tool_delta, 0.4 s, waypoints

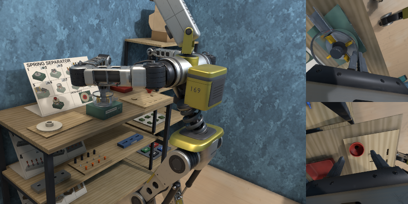R 15 470 1805, 0 100 0, 83 0 -56, 79. L -230 462 1316, 0 100 0, 22 0 -98, 4. Base. Camera 573, 3 33 94, 100 -8 0

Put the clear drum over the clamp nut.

R500500499 L500500504500500500496 B500500500
